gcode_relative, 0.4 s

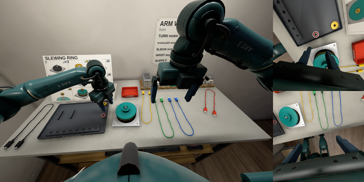R 327 -133 255, 0 0 -100, 0 -100 0, 110. L 438 132 101, 0 0 -100, 84 -54 0, 47. Base. Camera 113 -5 482, 75 -4 -66, -6 -100 0

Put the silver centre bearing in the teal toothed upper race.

T2 G91 G1 X0.3 Y23.5 Z-14.8 A-0.1 B-0.1 C15.3 S46.7
